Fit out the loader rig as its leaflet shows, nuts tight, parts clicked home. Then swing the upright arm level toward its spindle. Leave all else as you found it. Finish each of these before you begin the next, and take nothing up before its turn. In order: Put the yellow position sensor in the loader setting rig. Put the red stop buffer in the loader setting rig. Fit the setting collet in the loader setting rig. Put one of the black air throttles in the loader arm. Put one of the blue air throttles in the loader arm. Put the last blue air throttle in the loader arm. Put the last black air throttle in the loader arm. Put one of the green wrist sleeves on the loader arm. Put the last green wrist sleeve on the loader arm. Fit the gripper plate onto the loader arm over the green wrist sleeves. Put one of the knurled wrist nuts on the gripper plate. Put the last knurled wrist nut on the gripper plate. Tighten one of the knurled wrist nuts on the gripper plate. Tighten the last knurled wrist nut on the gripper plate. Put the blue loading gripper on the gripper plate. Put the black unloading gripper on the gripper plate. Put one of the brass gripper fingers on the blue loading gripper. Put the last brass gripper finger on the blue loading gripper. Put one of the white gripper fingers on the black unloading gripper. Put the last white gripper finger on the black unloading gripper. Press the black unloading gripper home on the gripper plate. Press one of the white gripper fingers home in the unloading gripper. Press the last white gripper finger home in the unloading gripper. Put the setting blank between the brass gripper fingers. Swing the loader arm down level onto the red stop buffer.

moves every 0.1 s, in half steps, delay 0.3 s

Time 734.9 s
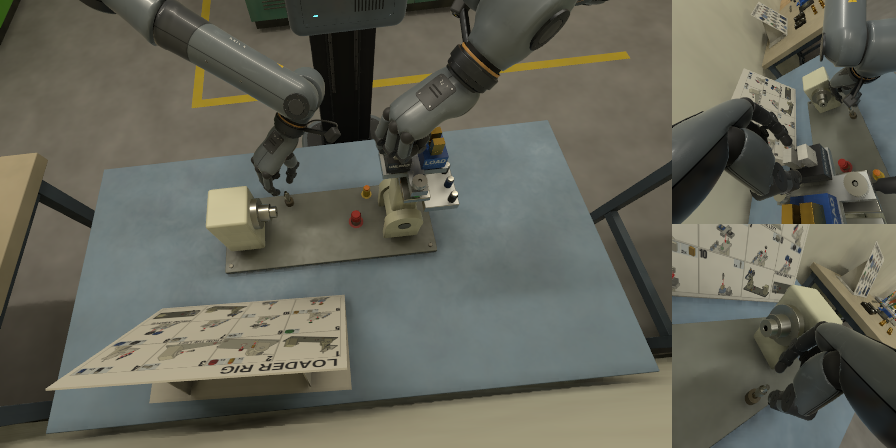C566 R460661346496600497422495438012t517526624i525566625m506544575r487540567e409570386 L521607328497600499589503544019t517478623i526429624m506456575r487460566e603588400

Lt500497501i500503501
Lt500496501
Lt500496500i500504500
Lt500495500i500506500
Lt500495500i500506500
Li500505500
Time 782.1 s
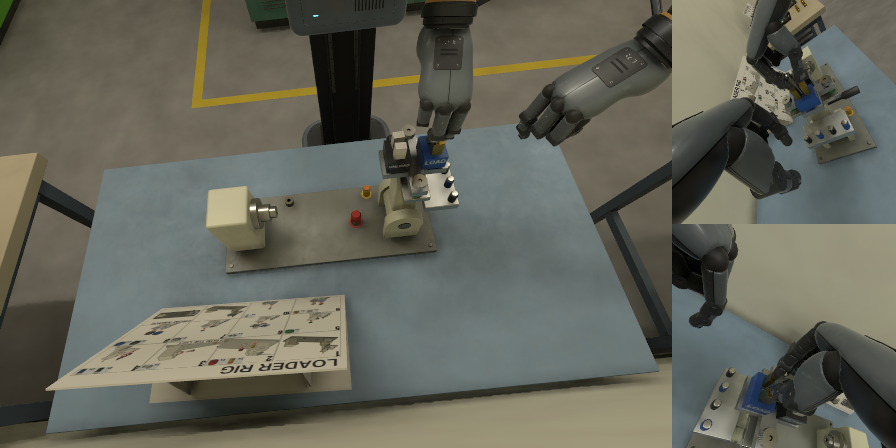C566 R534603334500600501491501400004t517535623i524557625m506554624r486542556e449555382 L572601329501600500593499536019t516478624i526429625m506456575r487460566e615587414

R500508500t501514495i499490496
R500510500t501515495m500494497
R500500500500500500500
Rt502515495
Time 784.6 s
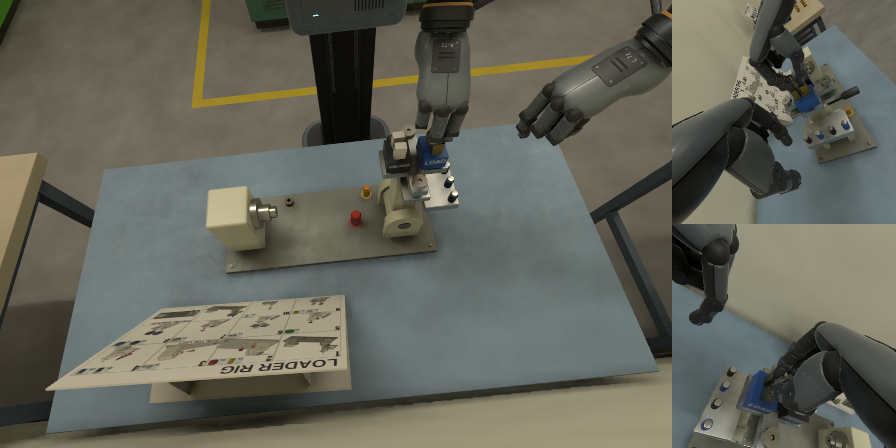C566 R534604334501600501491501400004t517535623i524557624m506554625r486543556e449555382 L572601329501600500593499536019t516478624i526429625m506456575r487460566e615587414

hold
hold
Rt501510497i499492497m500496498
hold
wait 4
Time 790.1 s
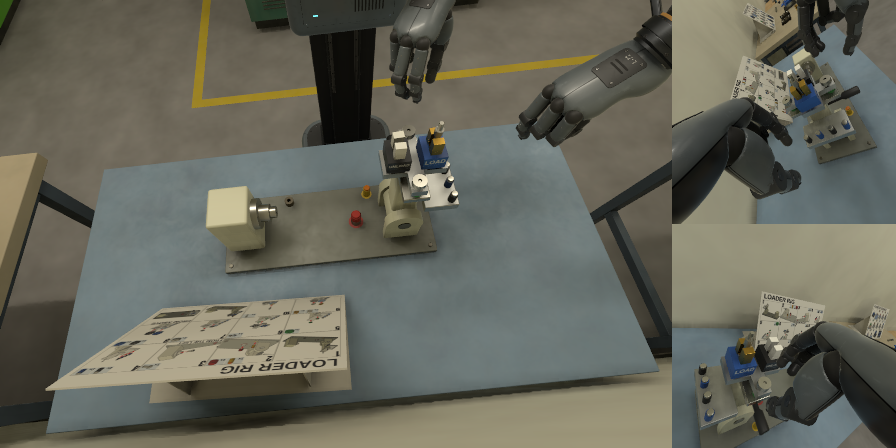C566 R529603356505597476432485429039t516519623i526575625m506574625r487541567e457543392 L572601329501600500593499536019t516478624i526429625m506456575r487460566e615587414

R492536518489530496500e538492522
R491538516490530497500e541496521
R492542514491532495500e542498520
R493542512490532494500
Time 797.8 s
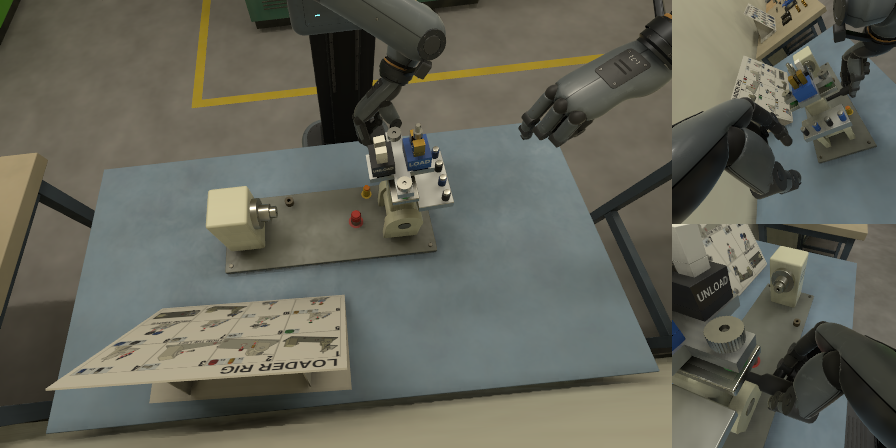C566 R517645356529586459404527491011t515522624i524552622m506549621r486542556e455552384 L573601329500600500593500536019t516478624i526429625m506456575r487460566e615586414

R462514499504502486500
R462514499503502488500
R463516500503502488500
R466516499503500488500 L496498500
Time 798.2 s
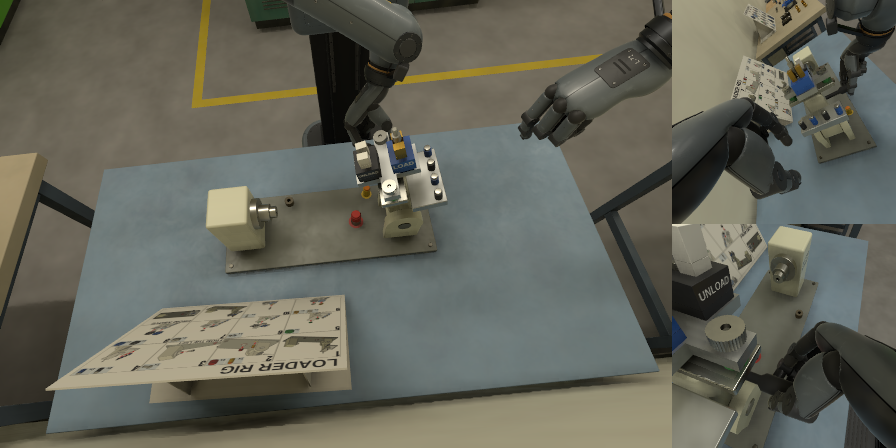C566 R514646355540582460409540491011t515522624i524552622m506549621r486542556e445552383 L573601329501600500593500536019t516478624i526429625m506456575r487460566e615586414

R468514500503500488500
R469514501502502489500
R472512500502502492500
R477508500502500497500 L493498500
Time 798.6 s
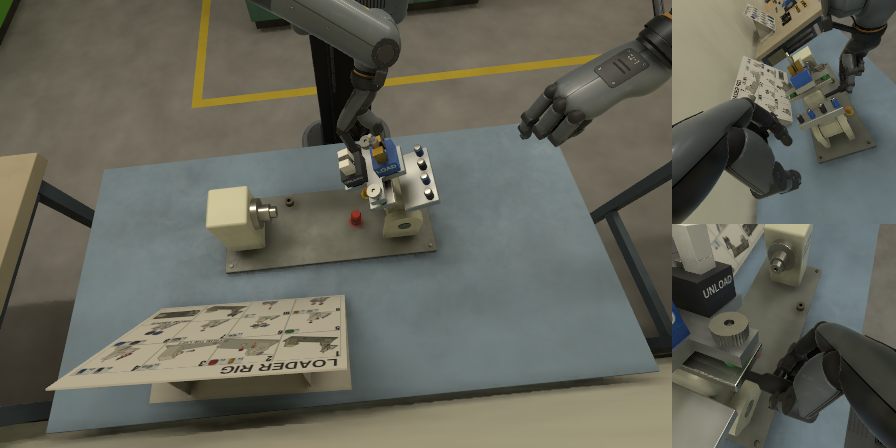C566 R511648355548578461413549491011t515523624i524553623m506549621r486542556e439553383 L573601329501600500593500536019t516478624i526429625m506456575r487460566e615586414

hold
R481504501
hold
hold
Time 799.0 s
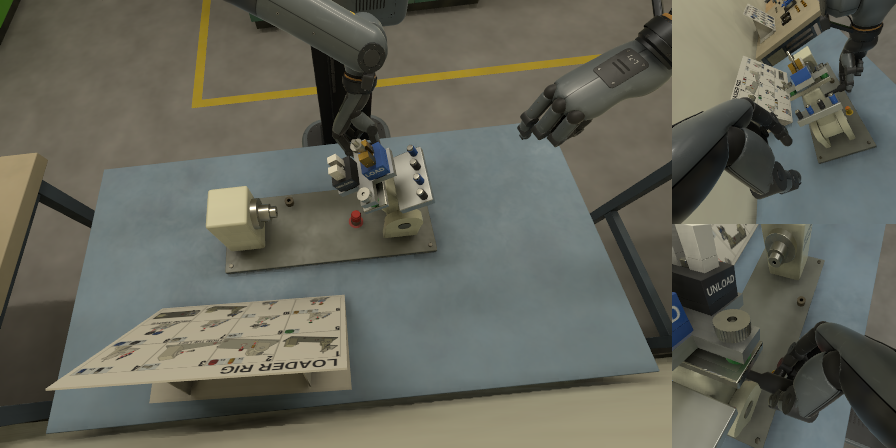C566 R510649355553576461416554492011t515524624i524554623m506550621r486542556e434554383 L573601329501600500593500536019t516478624i526429625m506456575r487460566e615587414

R478508501501502498500
R477510500502502497500e484498504
R474514501501500494500
R474514501501500491500
R472518500503500490500
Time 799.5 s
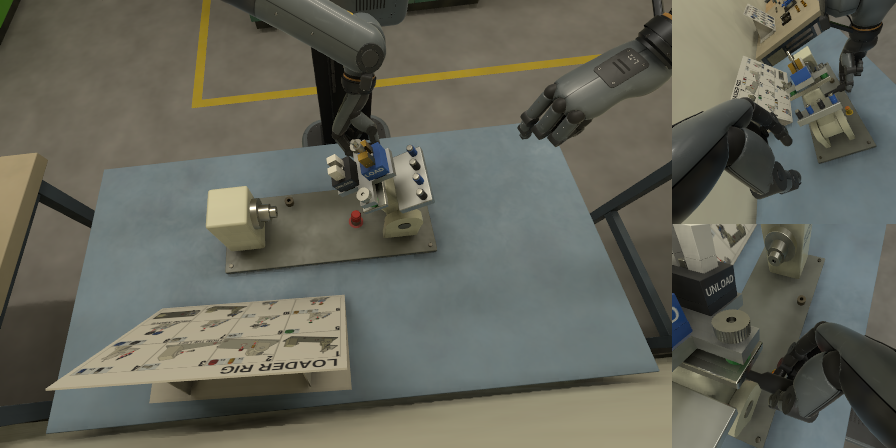C566 R509649355554575461417556492011t515524624i524554623m506550621r486542556e433554383 L573601329501600500593500536019t516478624i526429625m506456575r487460566e615586414

R472518500503500490500
R474518501502502489500
R475518499502502489500
R475518499502500489500i499486494m500491494 L496498500
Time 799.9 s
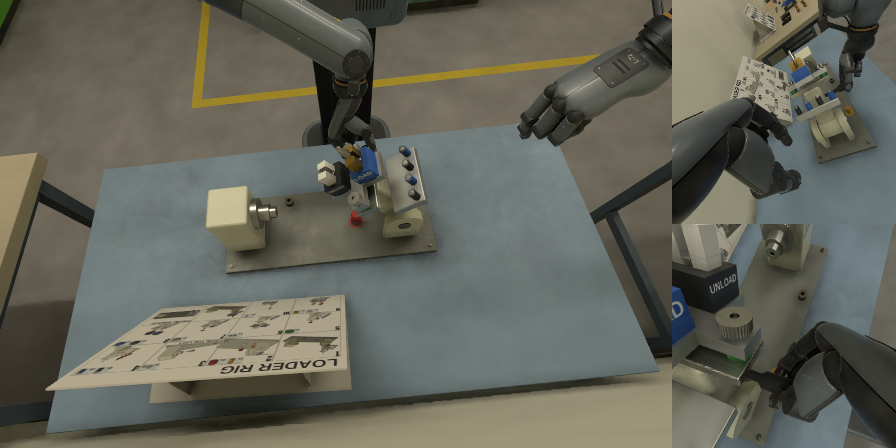C566 R508651355560570462422562492010t515525623i524554623m506550621r486542556e427556384 L573601329501600500593500536019t516478624i526429625m506456575r487460566e615587414

R477518500503500488500
R477518500503500488500
R477518500502500489500t505537485i499485493m500490494
R477518500502500489500
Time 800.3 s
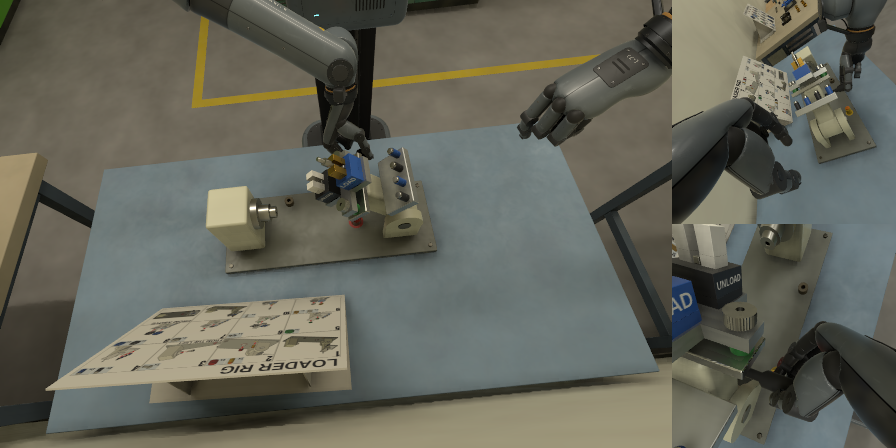C566 R506654355566565462428570493010t515527623i524555623m506551622r486542556e422558385 L573601329501600500593500536019t516478624i526429625m506456575r487460566e615586414

R479516500503500488500
R479516500503500488500
R479518500502502489500
R481518501500502488500
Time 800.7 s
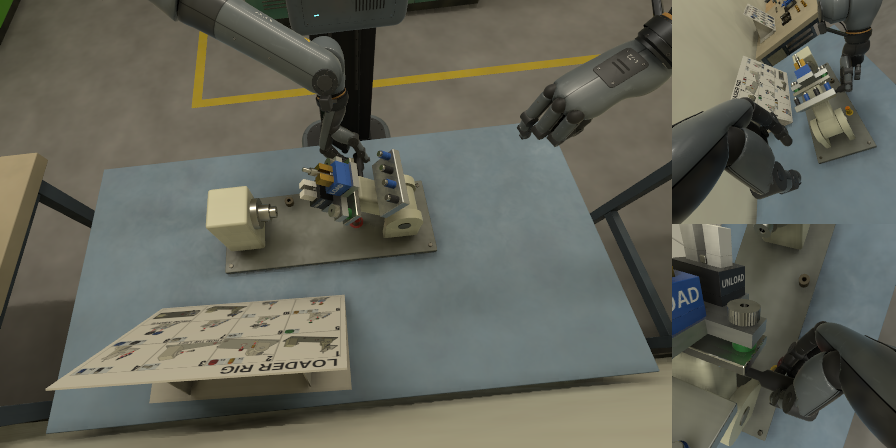C566 R504657355572559463435576494009t515527623i524555624m506551622r486542556e417561385 L573601329501600500593499536019t516478624i526429625m506456575r487460566e615586414

R481518501500500488500
R481518501503500488500
R481518501503500488500
R484518500502500489500
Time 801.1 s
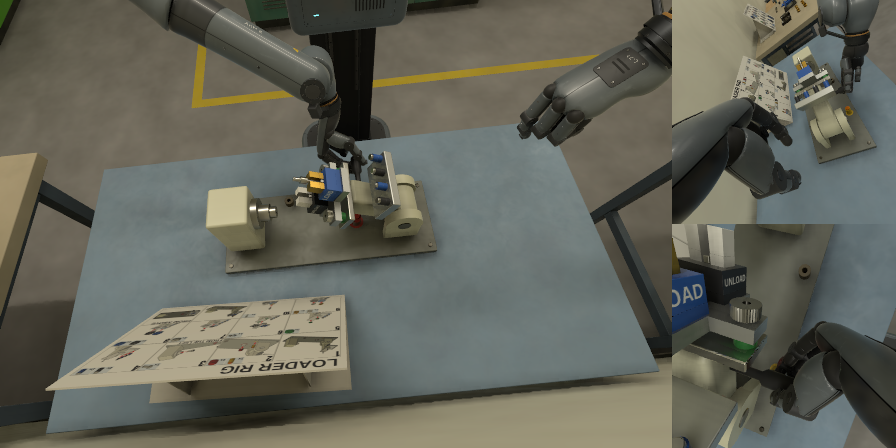C566 R503659355577553463442581494009t515528623i524556624m506551622r486542556e414564386 L573601329501600500593499536019t516478624i526429625m506456575r487460566e615586414

R484518500502500489500e485510505
R484518500500500488500t505534486i499483492m500489493
R486518501500502488500
R486518501502502489500
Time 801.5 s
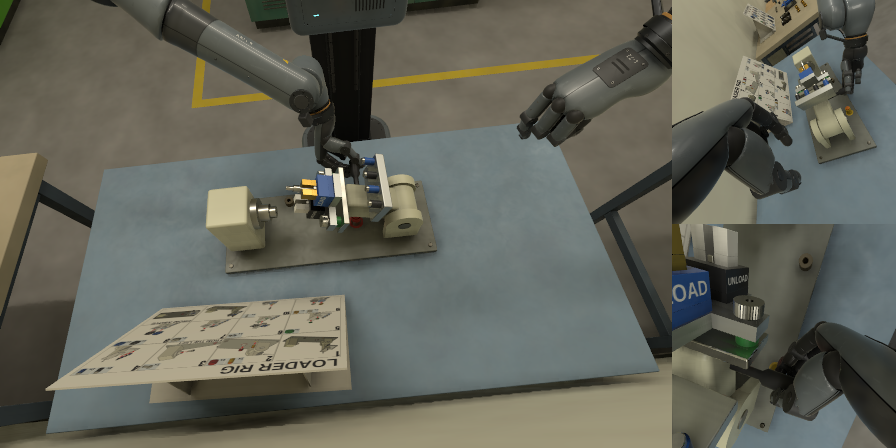C566 R503662355582545464450587496008t515529623i524556624m506551622r486542556e409568386 L572601329501600500593499536019t516478624i526429625m506456575r487460566e615586414

R486518501502500489500
R486516501501500491500
R486514501501500491500
R487512499501500494500
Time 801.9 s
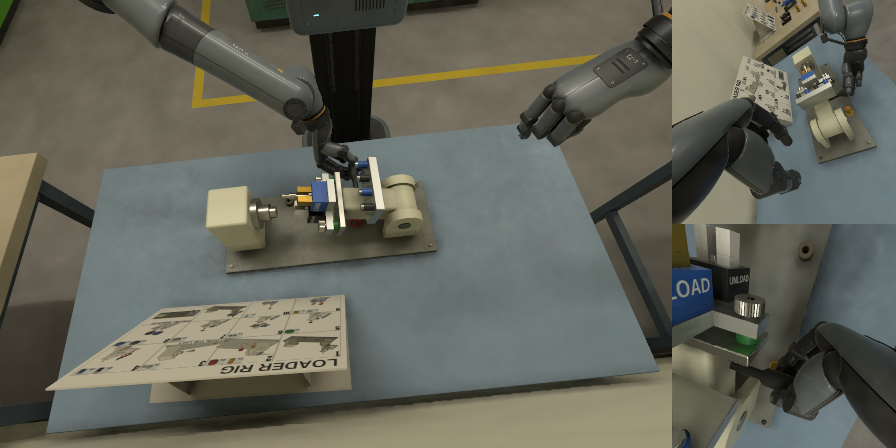C566 R503665355585538464458591496008t515529623i524556624m506551622r486542556e407571387 L573601329501600500593499536019t516478624i526429625m506456575r487460566e615586414

R486510501500502496500
hold
hold
R487504499500500500500
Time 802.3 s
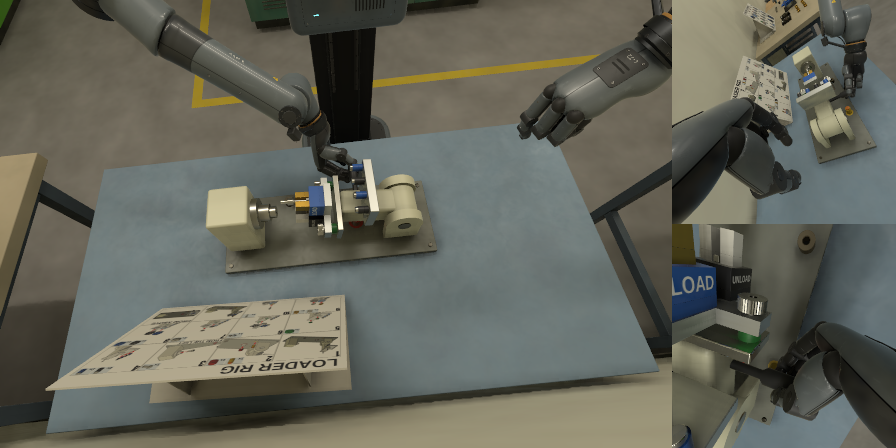C566 R503667355587533464463593497008t515530623i524557624m506551622r486542556e405574387 L573601329501600500593499536019t516478624i526429625m506456575r487460566e615586414

hold
hold
Rt505532487i499482491
R488506500500500500500
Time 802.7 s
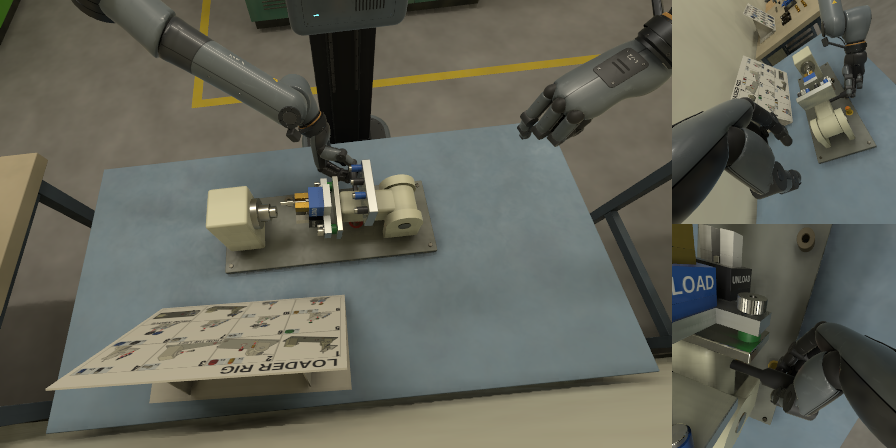C566 R503667355588533464464593497007t515530623i524557624m506551622r486542556e405574387 L573601329501600500593499536019t516478624i526429625m506456575r487460566e615586414

R488508500499500497500
R490508501500500496500
R490508501500500496500
R490508501500500496500
R492508502500502496500
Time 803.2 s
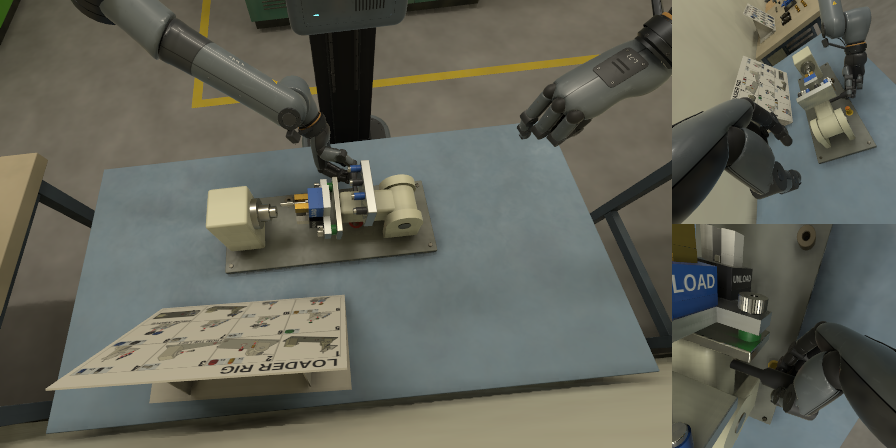C566 R503668355588531464465594497007t515530623i524557624m506550622r486542556e405575387 L573601329501600500593499536019t516478624i526429625m506456575r487460566e615586414

R493508500500502496500
R493508500500500496500
R490510501499500497500t505529489i498481491
R486510501500500496500
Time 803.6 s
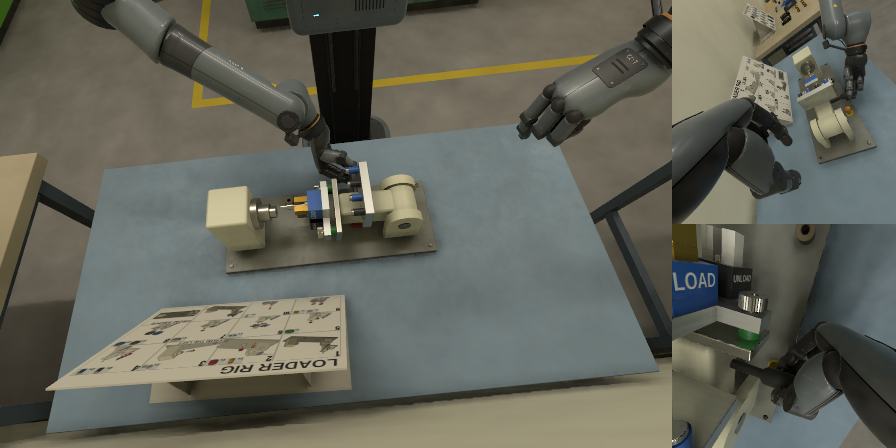C566 R504669355589528464469595498004t515532622i524556623m506549621r486542556e404577387 L572601329501600500593499536019t516478624i526429625m506456575r487460566e615586414

R484510500500500496500t505525490i498481491m500494496
R484510500500502496500
R484510500500502496500
R484510500
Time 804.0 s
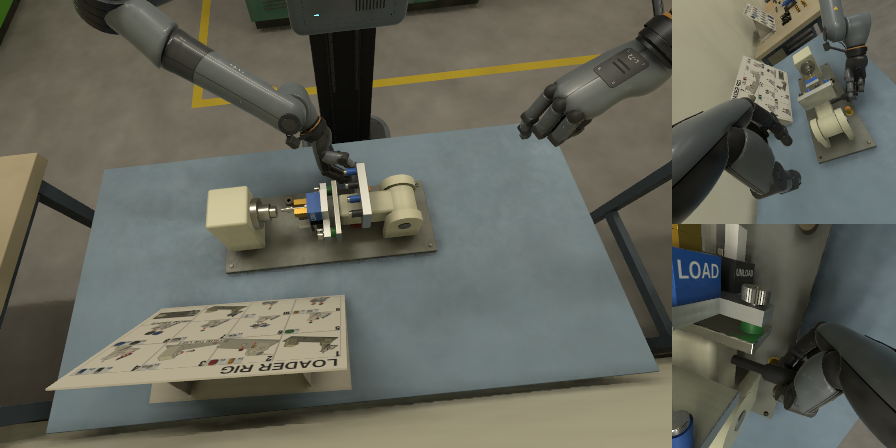C566 R505670355590525465473596498000t515535622i524555623m506546619r486542556e403579386 L573601329501600500593499536019t516478624i526429625m506456575r487460566e615586414

R484512500499500497500
R484514500500502496500m500496497
R496500500502500501500
R496498500i499484492m500498498
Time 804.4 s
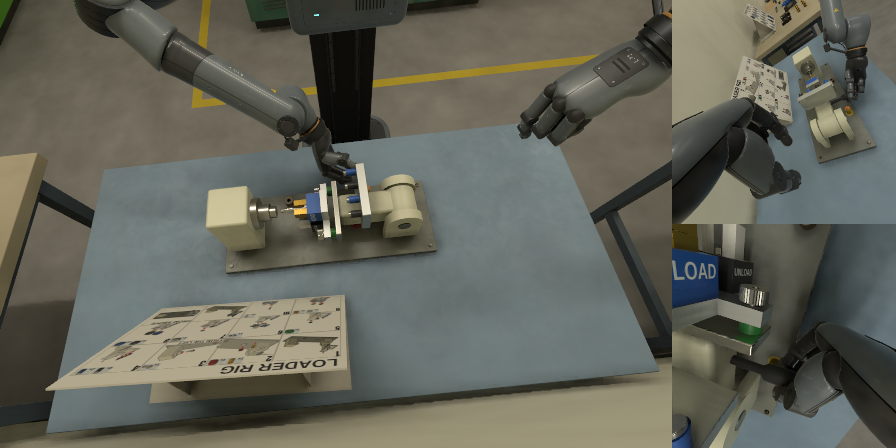C566 R505670355591522465476597498000t515535622i524554623m506545619r486542556e402581387 L573601329501600500593499536019t516478624i526429625m506456575r487460566e615586414

R494500499499500502500t504526489i498481491m500495498
Rt504524490
hold
Ri498480490m500494497 L497498501
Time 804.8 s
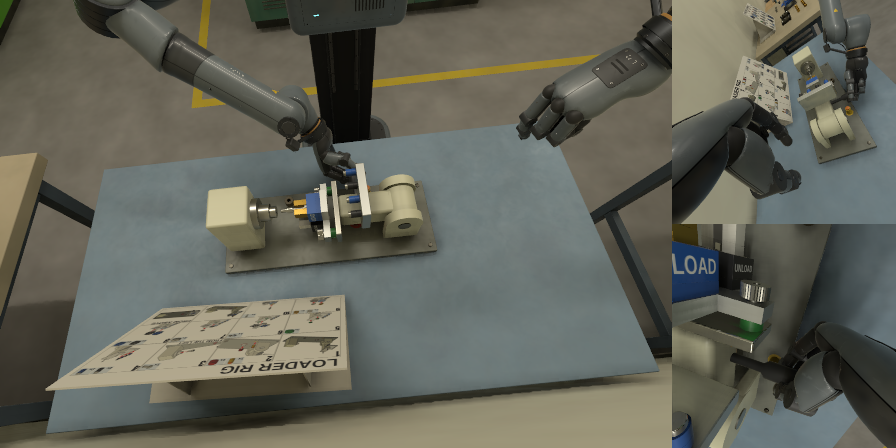C566 R506670355591523465475597498000t516538621i524553623m506545619r486542556e403580386 L572601329501600500593499536019t516478624i526429625m506456575r487460566e615586414

R497500501500500500500
hold
hold
Rt503523490i498481490
R499500502500500500500
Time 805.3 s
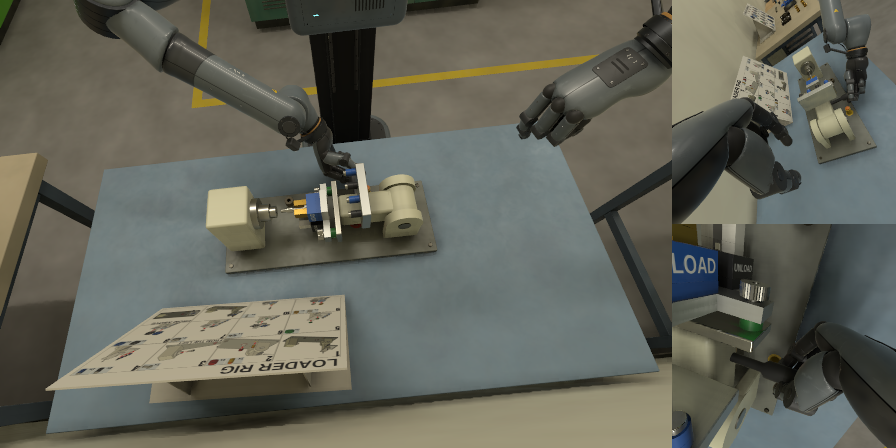C566 R506670355591523465475597499000t517539621i524551622m506544619r486542556e404580386 L572601329501600500593499536019t516478624i526429625m506456575r487460566e615586414

Rt502523491m500494497
hold
hold
Rt502523490i498481490m500493496
R500500500500500500500
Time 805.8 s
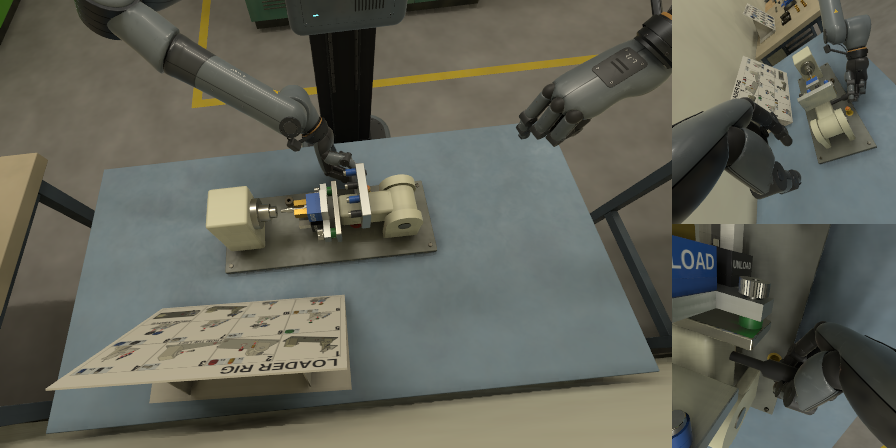C566 R506670355591523466475597499000t517539622i524551622m506544620r486542556e404580386 L572601329501600500593499536019t516478624i526429625m506456575r487460566e615586414

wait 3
Rt501514495i499488495m500496498
Rt500502499i500498499m500499499
Rt500499500i500501500m500501500
Rt500499500m500502500
Rt500499500i500501500m500502500
Rt500498500i500502500m500503501
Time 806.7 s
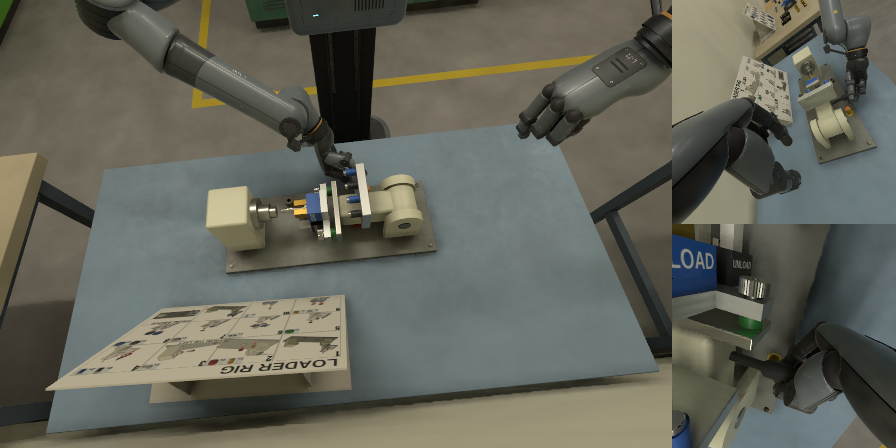C566 R506670355591523466475597500000t517537622i524551623m506544620r486542556e404580386 L572601329501600500593499536019t516478624i526429625m506456575r487460566e615586414

Rt500492500i501509500m500513502r500499503
Rt500486501i502517501m500520504r500498506
Rt500486501i502517501m500520503r500498507
Rt500492501i501511501m500515502r500499506
Rm500508501r500500504
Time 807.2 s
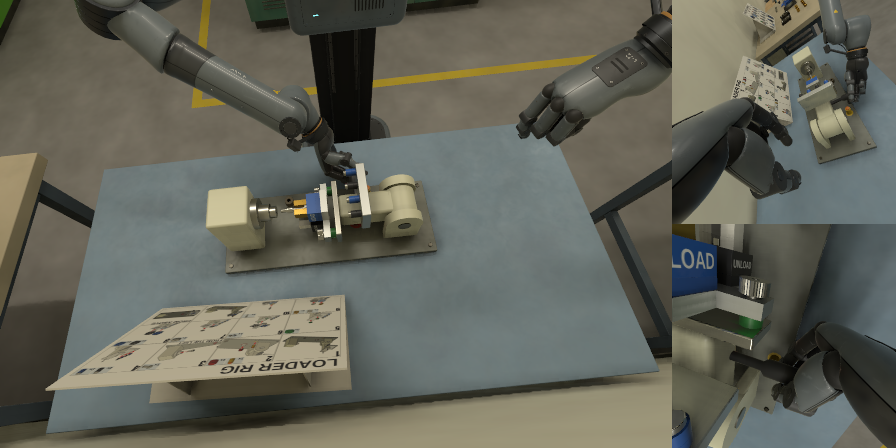C566 R506670355591523466475597499007t517532622i525558623m506554621r487542558e404580386 L572601329501600500593499536019t516478624i526429625m506456575r487460566e615586414

Rr500500503
Rt500499500
hold
Rm500501500
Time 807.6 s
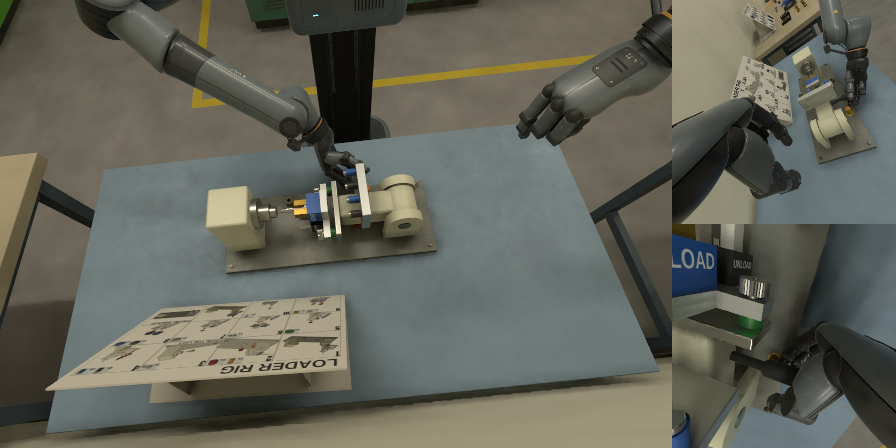C566 R506670355591523466475597499034t517521623i526572624m506572624r487540566e404580386 L572601329501600500593499536019t516478624i526429625m506456575r487460566e615586414

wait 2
R491500499497500501500
R482500499
R482498503
R486498508
R487498511
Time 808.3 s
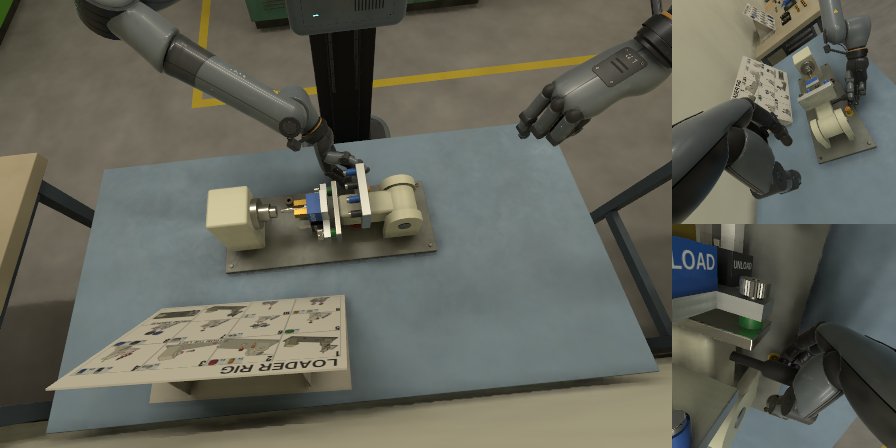C566 R505670355591523465475597498036t517521623i526572624m506573624r487540566e402580387 L572601329501600500593499536019t516478624i526429625m506456575r487460566e615586414

R484498512
R480496511
R476492514 L500500500
R472490516
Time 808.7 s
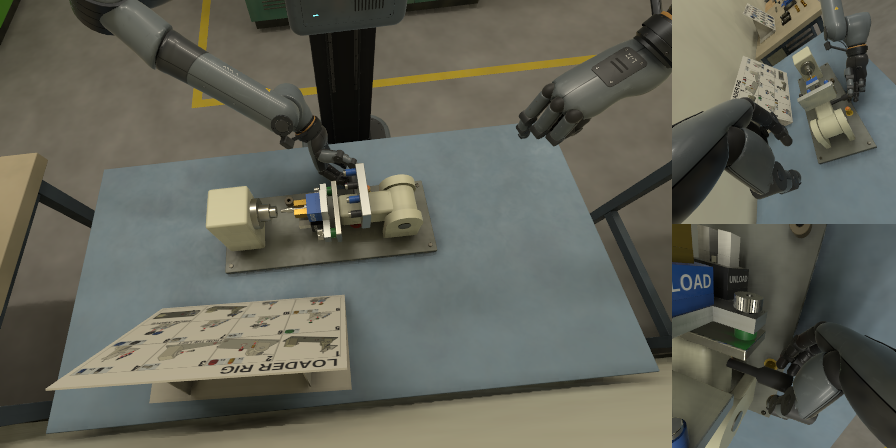C566 R502670356591523465475597498036t517521623i526572624m506573624r487540566e400580389 L572601329501600500593499536019t516478624i526429625m506456575r487460566e615586414

R472488516498500503500
R475476516498500511500e489468524
R478464515499500518500
R485450514498502524500
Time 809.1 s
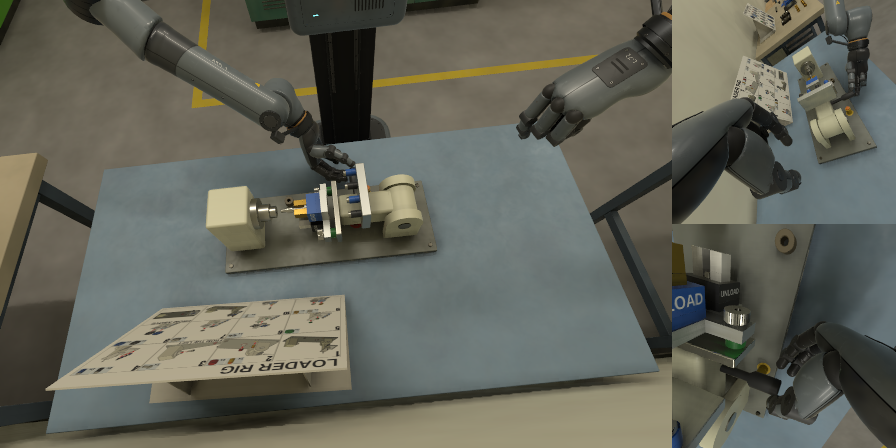C566 R496668360591523465475597498036t517521623i526572624m506573624r487540566e395577395 L572601329501600500593499536019t516478624i526429625m506456575r487460566e615586414

R490448513497502526500e506452522
R496464507499500518500
hold
R500498500
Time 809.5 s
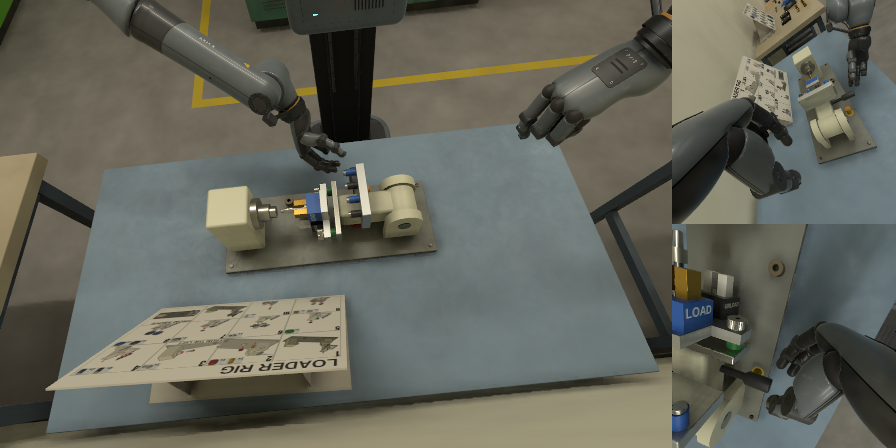C566 R492660363586535464461592497036t517521623i526572624m506573624r487540566e394567400 L572601329501600500593499536019t516478624i526429625m506456575r487460566e615586414

R500500500
R500496500499500502500t500497500i500504500m500503500 Lt500502500i500498500
R501476505497500512500t500491500i501509500m500509500 Lt501508500i501492500
R501454510497500526500t500486500i501514500m500514500 Lt500513500i501487500
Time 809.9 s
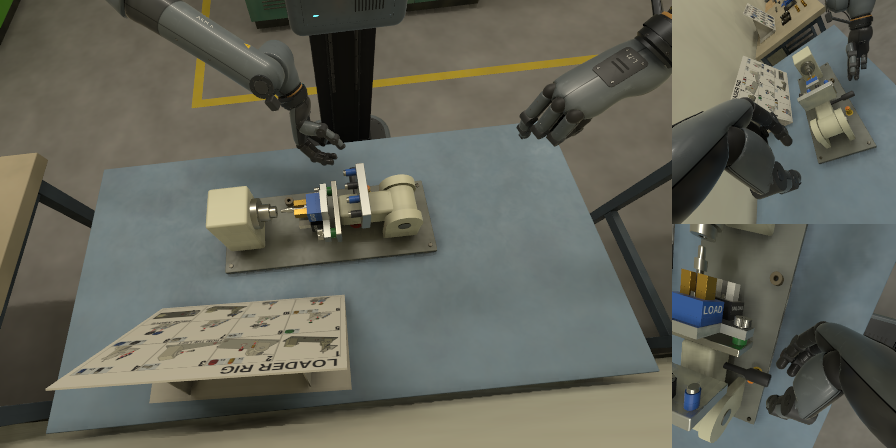C566 R491657364584540464456590497036t517521623i526572624m506573624r487540566e395566401 L572601329501600500593499536019t516478624i526429625m506456575r487460566e615587414

R501444510497500533500t500483500i502516500m500516500 Lt500517500i501484500
R501442510497500533500t500482500i501514501m500517500 Lt500518500i502483500
R501442510497500533500t500483499i502517500m500517500 Lt500517500i501483500
R499444509497500533500t500486498i501514499m500514500e540452498 Lt500517498i501485498
